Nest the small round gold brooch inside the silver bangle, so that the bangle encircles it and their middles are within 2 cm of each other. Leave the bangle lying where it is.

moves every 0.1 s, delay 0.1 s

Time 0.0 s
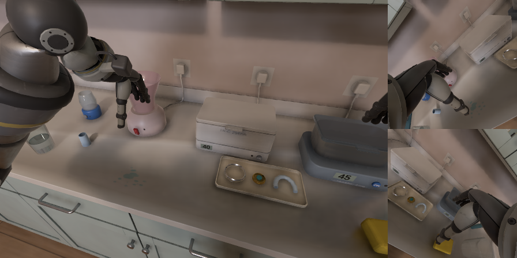C538 R574544304500600500529500596081t513490603i518589604m503589605r489590602l476588586e624542245 L471552335500600500472500404081t513510603i518411604m503410605r489410602l476412586e407562303

hold
Rm500499500
Ri498500500m500484499r500491501l500498501
Ri496500500m500463488r500464495l502480506
Ri496500500m501453468r502446473l505455497
Ri497500500m502464463r502456456l506448473
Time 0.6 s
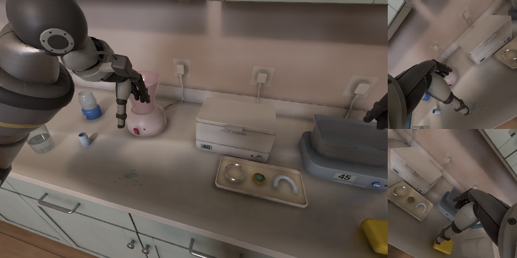C538 R574544304500600500529500596078t513490603i516589604m503572603r489577603l477583588e624542245 L471552335500600500472500404081t513510603i518411604m503410605r489410602l476412586e407562303

Rm502484472l504466460
Rm501496488
Rm500499494l500500488
Rr500501495l500501495
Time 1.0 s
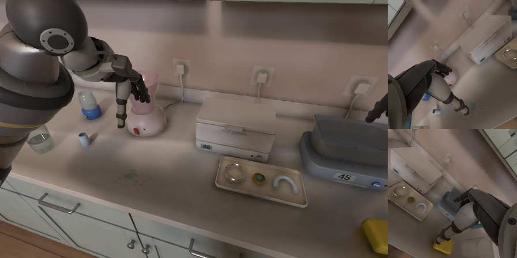C538 R574544304500600500529500596061t513489603i513589604m505537566r491533560l482532555e624542245 L471552335500600500472500404081t513510603i518411604m503410605r489410602l476412586e407562303

R496503505500498500500t500503501i500497501m500500497e499499502
R490507512500496500500t500513503i500488503m500500498r500500497e498496506
R484513520500495500500t500501500i500499500m500500499e497493509
R480519525500494500500t500501500i500499500e494497514
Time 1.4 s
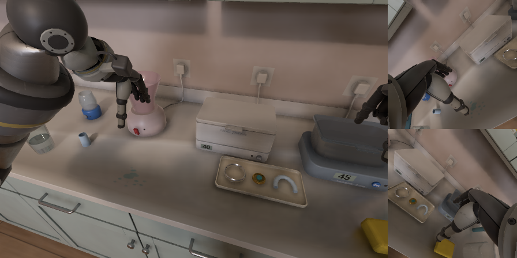C538 R571546307500600500525500597051t513496605i513582606m505537562r491534555l482533550e624542246 L471552335500600500472500404081t513510603i518411604m503410605r489410602l476412586e407563303

R478525527500494500500t500501499i500500499
R478530528500494500500t500507499i500493499
R478534528500494500500t500517502i500483502m500500499r500501499l501500499
R478537525501494500500t500500499i500499498m500500501r500501500l501500500
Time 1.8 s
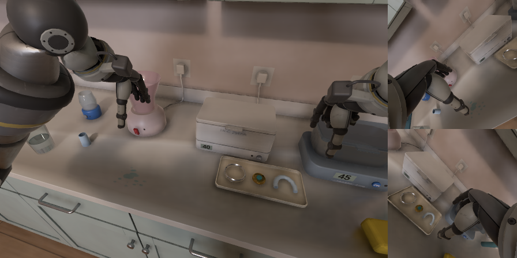C538 R561558319500600499516501599046t513499604i513579605m505537562r491533555l482533550e620544254 L471552335500600500472500404081t513510603i518411604m503410605r489410602l476412586e407563303

R480540521501494501500t500499496i500500494
R483542519501494501500t500498492i500503492m500500501r500500501l500500501
R486544517500494500500t500504490i500497491
R488546514500494500500
